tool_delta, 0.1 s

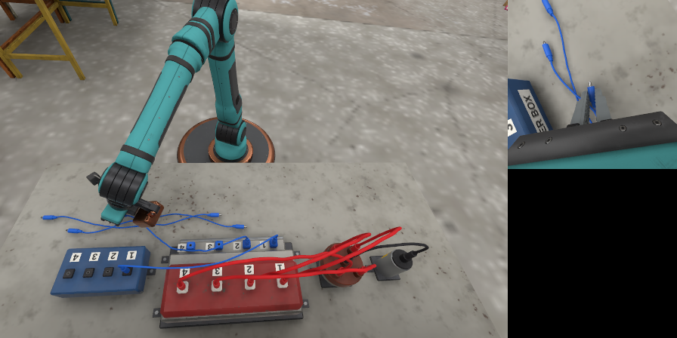R -351 688 314, -40 91 9, 22 0 97, 12. Base. Camera 720, 6 81 59, 100 -8 0

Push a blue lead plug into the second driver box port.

R514483465496477510489 B500500500
